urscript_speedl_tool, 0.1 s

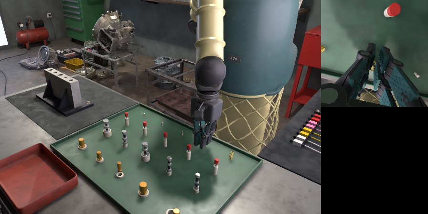R 137 486 684, 0 100 0, -73 0 68, 9. Camera 522, 0 48 88, 100 0 0

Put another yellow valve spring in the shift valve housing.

speedl(in_tool([0.003, 0.000, -0.037, 0.00, 0.00, 0.00]), a=5)
rq_move(238)
